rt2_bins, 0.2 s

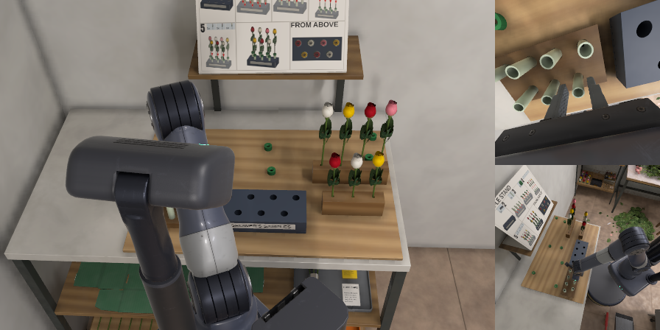R 433 -164 884, 0 0 -100, -70 -71 0, 34. Base. Camera -423 293 2014, 54 -43 -72, -66 -75 -5

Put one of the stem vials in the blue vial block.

0 128 128 127 128 128 128 176 128 128 128
